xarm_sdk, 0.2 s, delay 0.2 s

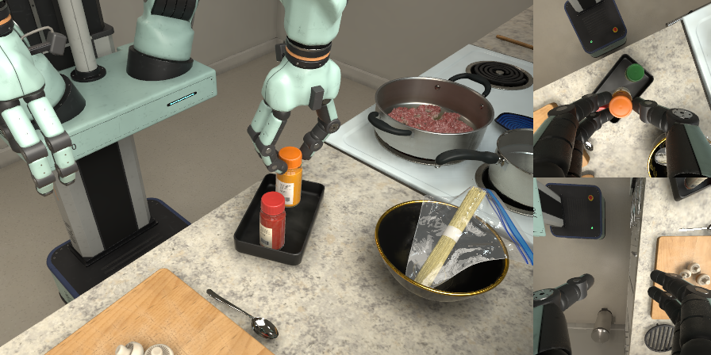R 491 -328 219, 0 0 -100, 100 -2 0, 91, tips 0 -58 176, 15 56 178, -15 56 178. L 683 -12 162, -14 5 -99, 36 93 0, 29, tips 0 26 176, 15 -25 178, -15 -25 178. Camera 1070 -474 597, -54 56 -63, 72 69 1
right.set_servo_cartesian([490.7, -328.1, 219.5, 179.9, 0.1, 88.9])
right.set_gripper_position(510)
right.move_thumb(0.0, -57.9, 176.2)
right.move_index(15.2, 56.0, 178.0)
right.move_middle(-15.2, 56.0, 178.2)
left.set_servo_cartesian([683.4, -12.5, 161.7, -179.7, -8.4, 158.9])
left.set_gripper_position(161)
left.move_thumb(0.0, 26.1, 176.1)
left.move_index(15.2, -25.5, 177.9)
left.move_middle(-15.2, -24.9, 177.7)

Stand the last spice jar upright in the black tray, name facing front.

right.set_servo_cartesian([490.6, -327.9, 219.4, 179.9, 0.1, 88.9])
right.set_gripper_position(512)
right.move_thumb(0.0, -58.2, 176.2)
right.move_index(15.2, 56.3, 178.0)
right.move_middle(-15.2, 56.3, 178.2)
left.set_servo_cartesian([672.0, -16.2, 155.1, -179.8, -8.3, 136.5])
left.set_gripper_position(74)
left.move_thumb(0.0, 13.0, 172.0)
left.move_index(15.2, -14.3, 174.7)
left.move_middle(-15.2, -15.0, 174.7)
